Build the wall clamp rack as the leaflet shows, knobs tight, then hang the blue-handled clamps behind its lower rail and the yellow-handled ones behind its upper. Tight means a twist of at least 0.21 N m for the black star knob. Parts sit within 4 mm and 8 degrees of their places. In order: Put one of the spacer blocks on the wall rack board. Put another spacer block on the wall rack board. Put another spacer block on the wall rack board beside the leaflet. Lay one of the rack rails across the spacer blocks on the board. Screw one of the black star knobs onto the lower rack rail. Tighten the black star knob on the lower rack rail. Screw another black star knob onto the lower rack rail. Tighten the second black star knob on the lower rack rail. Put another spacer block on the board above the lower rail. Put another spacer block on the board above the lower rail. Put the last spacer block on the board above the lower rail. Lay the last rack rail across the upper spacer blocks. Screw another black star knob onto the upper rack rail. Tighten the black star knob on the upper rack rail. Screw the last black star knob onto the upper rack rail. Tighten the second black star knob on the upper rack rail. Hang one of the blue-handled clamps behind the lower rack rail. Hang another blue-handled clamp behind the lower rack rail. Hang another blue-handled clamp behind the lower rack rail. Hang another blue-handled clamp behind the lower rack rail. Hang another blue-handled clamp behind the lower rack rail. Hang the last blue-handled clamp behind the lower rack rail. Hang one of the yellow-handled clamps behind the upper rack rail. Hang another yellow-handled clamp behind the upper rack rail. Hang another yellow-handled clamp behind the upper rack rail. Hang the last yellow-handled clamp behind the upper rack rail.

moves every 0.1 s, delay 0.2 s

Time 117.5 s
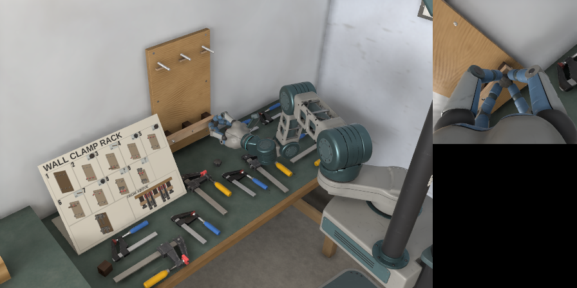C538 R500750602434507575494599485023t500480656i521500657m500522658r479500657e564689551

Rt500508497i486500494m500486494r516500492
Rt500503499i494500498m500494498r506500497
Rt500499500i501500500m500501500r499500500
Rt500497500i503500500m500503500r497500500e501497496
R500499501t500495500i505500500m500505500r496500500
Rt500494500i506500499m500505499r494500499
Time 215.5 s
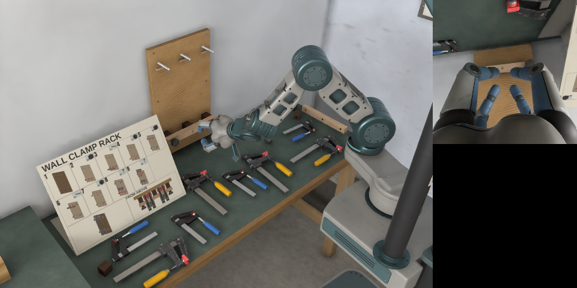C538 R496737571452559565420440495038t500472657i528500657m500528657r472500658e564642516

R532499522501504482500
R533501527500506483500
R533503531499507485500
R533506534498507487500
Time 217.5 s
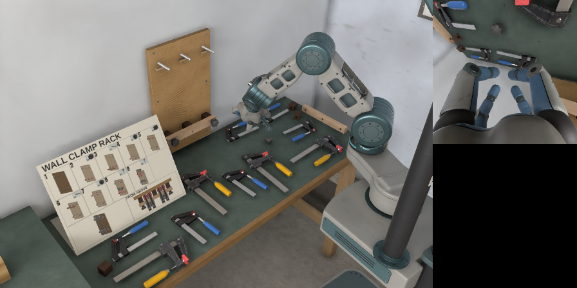C538 R533743605502574567401490514042t500472657i520500654m500532657r472500658e568643534

Ri493500496
Ri493500496
Ri493500496
Ri493500496
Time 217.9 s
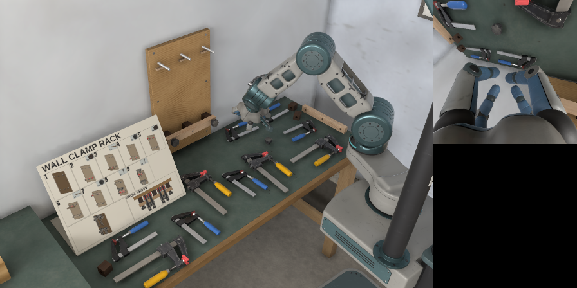C538 R533743605502574567401490514042t500472657i511500650m500532657r472500658e568643534

Ri493500496
Ri494500496
Ri494500496
Ri494500495
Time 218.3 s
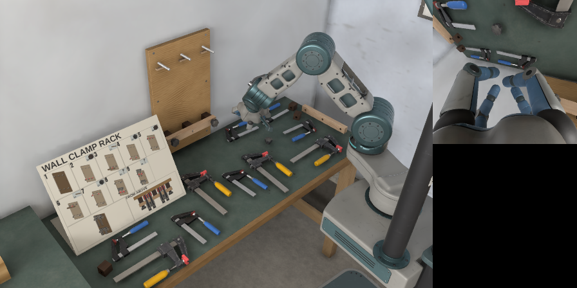C538 R533743605502574567401490514042t500472657i505500646m500532657r472500658e568643534

R501500501i494500495 B500500502
R502500501i494500495 B500500503
R502500502i494500495 B500500505
R503500502500501500500i494500495 B500500507
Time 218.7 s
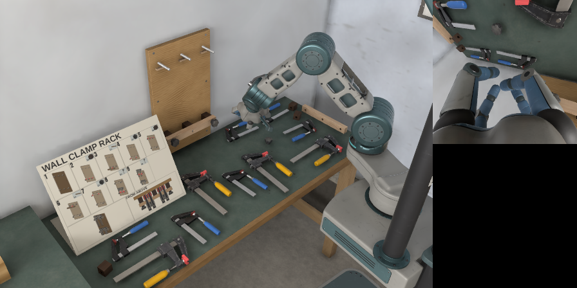C538 R533743605501574567401490513042t500472657i497500640m500532657r472500658e568643534

R504500503i495500495 B500500509
R506499504500501500500i495500495 B500500510
R508499506500502500500i495500495 B500500510
R509500507500502500500i495500494 B500500511
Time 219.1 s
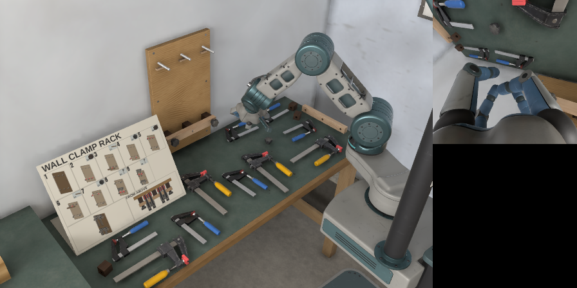C538 R531743604500574567401490512042t500472657i492500635m500532657r472500658e567642533

R510500508500502500500i495500494 B500500513
R511500508500502500500i495500494 B500500515
R512500509500503500500i495500494 B500500516
R514500510500503500500i496500494 B500500516
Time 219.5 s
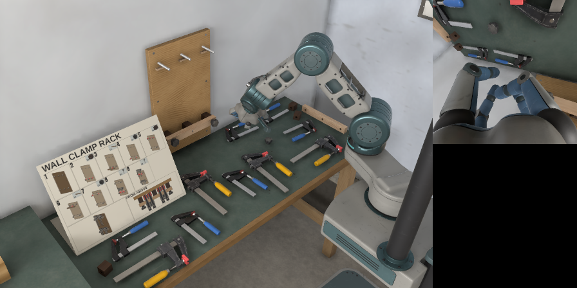C538 R530743603500574567401490511042t500472657i486500628m500532657r472500658e566642533

R516500512500503500500i496500494 B500500517
R517500513500504500500i496500494 B500500519
R517500513500504499500i496500494 B500500520
R517500513500504499500i496500494e510502508 B500500520
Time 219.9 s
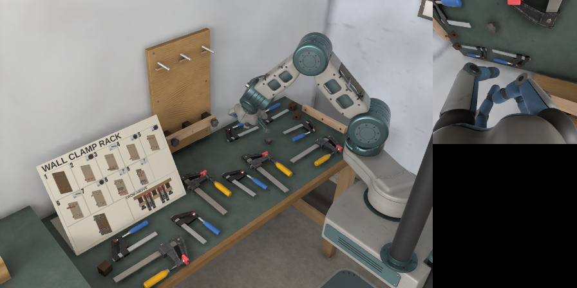C538 R529743602500574567401490511042t500472657i480500621m500532657r472500658e565642532

R519500514500504500500i496500494 B500500521
R521500516500504500500i497500494 B500500522
R520500516500504500500i498500495 B500500522
R521500516500504500500i499500496 B500500523
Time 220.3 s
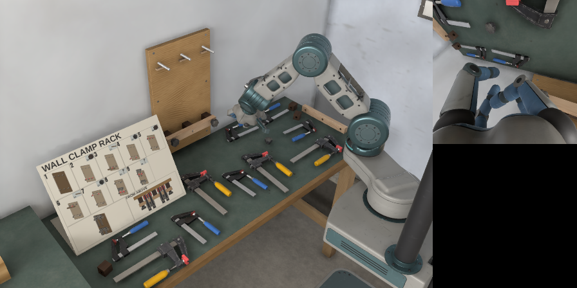C538 R528743602500575567401490510042t500472657i477500615m500532657r472500658e565642531

R523499517500505500500i499500497 B500500523
R522500517500505500500i500500497 B500500524
R522500517500505500500i500500497 B500500524
R523500517500505500500i500500497 B500500524
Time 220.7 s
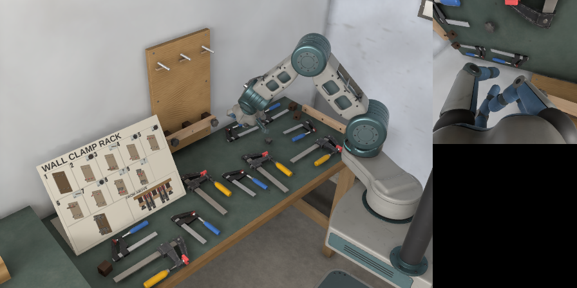C538 R528743601499575567401490510042t500472657i476500610m500532657r472500658e564642531

R524500518500505500500i500500497 B500500524
R524500519500505500500i500500497 B500500524
R523500518500505500500i500500497 B500500524
R524499518500505500500i500500497 B500500524
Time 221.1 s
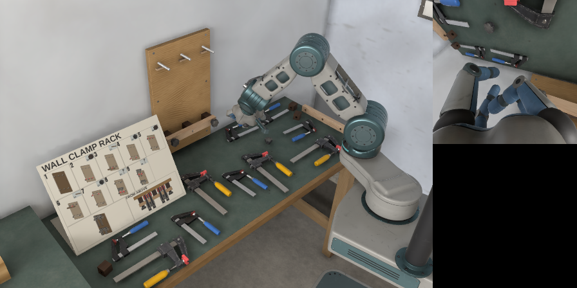C538 R528743601499575567401490510042t500472657i476500607m500532657r472500658e563642530

R523499518500505500500i500500497 B500500523
R524500518500505500500i500500497 B500500523
R524501518500505500500i500500497 B500500522
R523500517500505500500i500500497 B500500522
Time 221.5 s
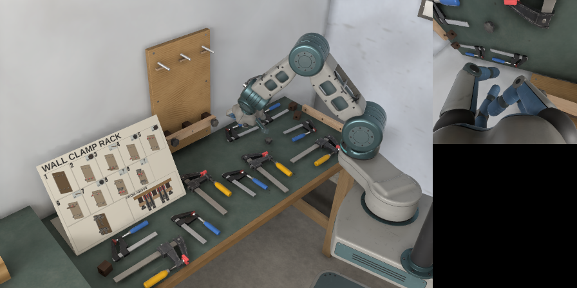C538 R528743601499575567401490510042t500472657i476500604m500532657r472500658e563641530

R522500517500505500500i500500497 B500500521
R521500517500504500500 B500500521
R521500516500504500500i501500497 B500500520
R520500515500504500500 B500500519
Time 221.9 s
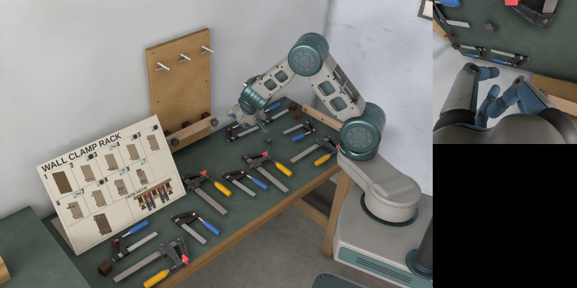C538 R528743602499575566401490510042t500472657i476500601m500532657r472500658e562641530

R519500515500504500500 B500500518
R519500515500504500500 B500500517
R518499514500504500500 B500500516
R517499513501504500500 B500500514
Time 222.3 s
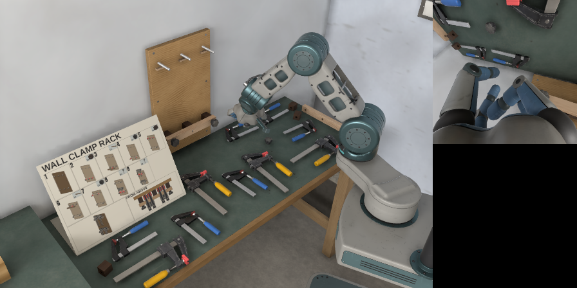C538 R529743602500575566401490511042t500472657i477500598m500532657r472500658e562641530

R516500512501504500500 B500500513
R515500511500503500500 B500500512
R513500509500503500500 B500500511
R512500509500503500500 B500500509
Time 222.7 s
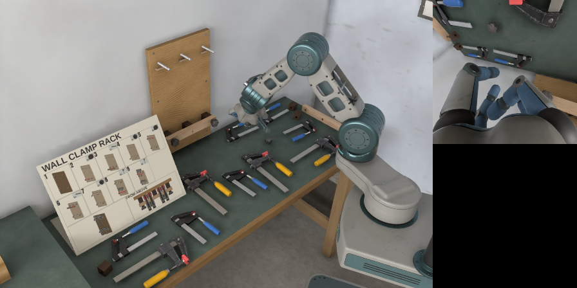C538 R530743603500574567401490512042t500472657i477500598m500532657r472500658e562641530

R510500508 B500500508
R510500507500502500500 B500500507
R509500506 B500500505
R507500505500501500500 B500500504
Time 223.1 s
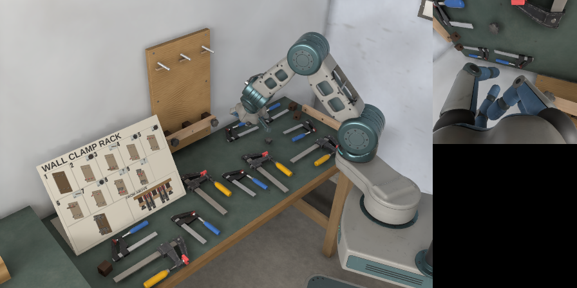C538 R531743604501574567401490512042t500472657i477500598m500532657r472500658e562641530

R505500504500501500500
R503500502
R502500501
R504499500 B502500500
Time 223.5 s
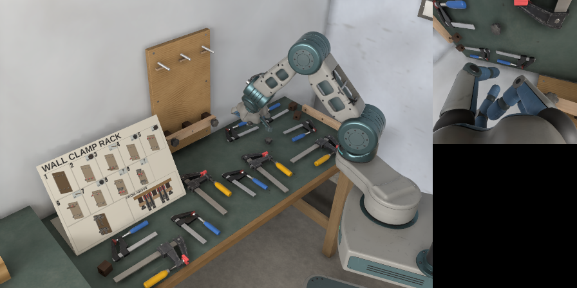C538 R533743605501574567401490513042t500472657i477500598m500532657r472500658e563641531

R505499499 B505500500
R505500498 B506500499
R506501497 B507500499
R509500497 B508500500
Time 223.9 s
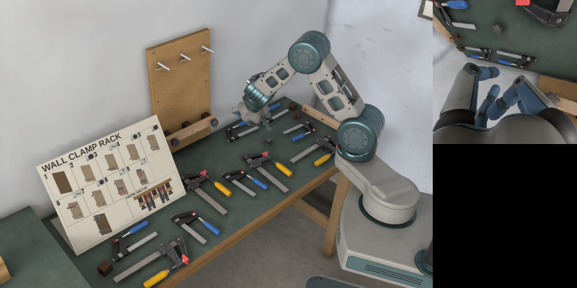C538 R533743605501574567401490513042t500472657i477500598m500532657r472500658e562640531

R509500497 B510500500
R510500496 B511500500
R512500496 B512500500
R514500495 B513500500
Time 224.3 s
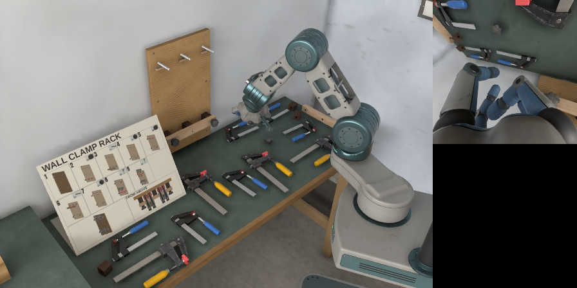C538 R533743605501574567401490513042t500472657i477500598m500532657r472500658e561638532

R514500495 B514500500
R513500495 B514500500
R515500495 B515500500
R516500494 B516500500
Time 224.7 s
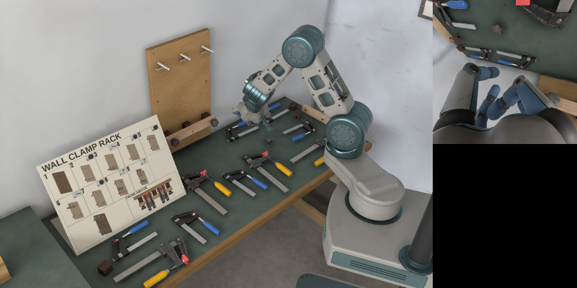C538 R533743605501574567401490513042t500472657i477500598m500532657r472500658e558636533

R516500494 B516500500
R515500494 B516500500
R516500494 B516500500
R516501494 B516500500
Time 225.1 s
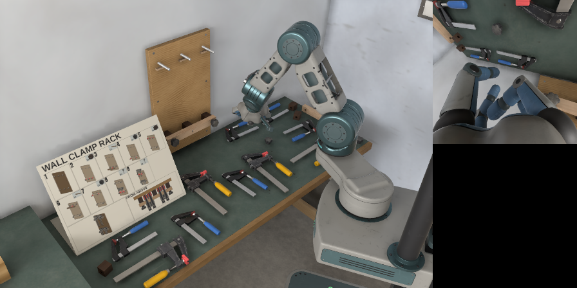C538 R533743605501574567401490513042t500472657i477500598m500532657r472500658e555634535

R515500495 B516500500
R515500495 B515500500
R514500495e511498499 B514500500
R514500495 B514500500
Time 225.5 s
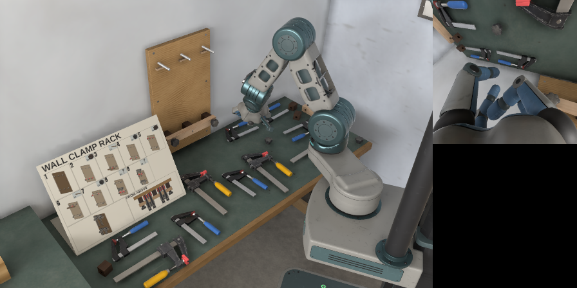C538 R533743605501574567401490513042t500472657i477500598m500532657r472500658e552632537

R513500496 B513500500
R510500496 B512500500
R511499496 B511500500
R510500496 B509500499
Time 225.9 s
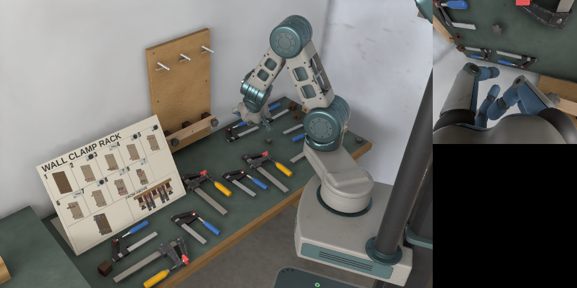C538 R533743605501574567401490513042t500472657i477500598m500532657r472500658e550631538

R508500497 B508500499
R507500498 B507500500
R505500498 B505500500
R504500498 B504500500
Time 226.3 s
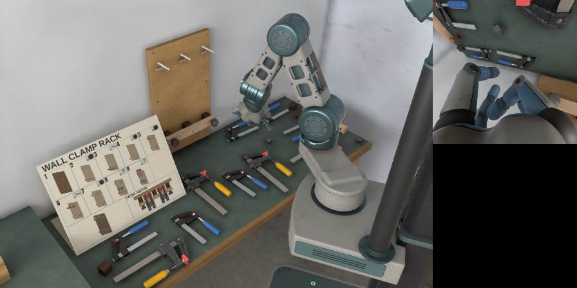C538 R533743605501574567401490513042t500472657i477500598m500532657r472500658e548631539

hold
R499500500
R498500500
R498500499 B500500498
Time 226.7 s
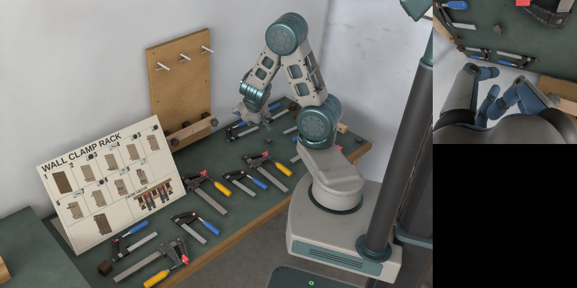C538 R533743605501574567401490513042t500472657i477500598m500532657r472500658e548630540

R498500499 B500500496
R498500499 B500500494
R497500499 B500500492
R496500498500499500500 B500500491
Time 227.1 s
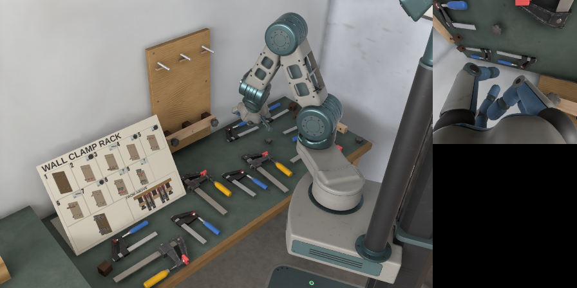C538 R533743605502574567402490514042t500472657i477500598m500532657r472500658e548631540

R495500497500498500500 B500500490
R493500495500498500500 B500500489
R491500495500498500500 B500500488
R490500495500498500500 B500500487
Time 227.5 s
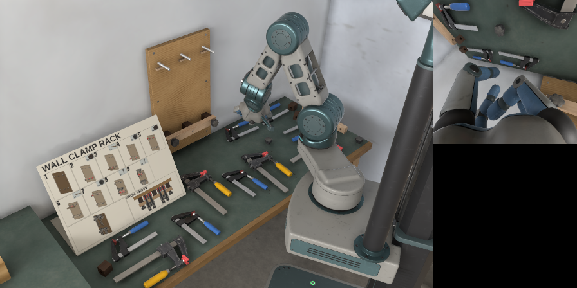C538 R535743606503574567402490515042t500472657i477500598m500532657r472500658e548631541

R489500494500497500500 B500500485
R488500494500497500500 B500500484
R487500493500497500500 B500500483
R486500493500497500500 B500500482
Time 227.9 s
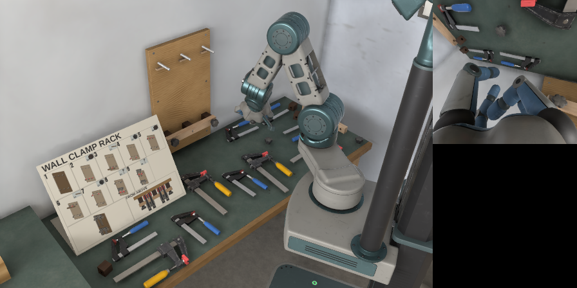C538 R536743607503574567402490516042t500472657i477500598m500532657r472500658e549631541

R486500492500497500500 B500500481
R484500492500496500500 B500500480
R483499491500496500500 B500500480
R482499491500496500500 B500500479
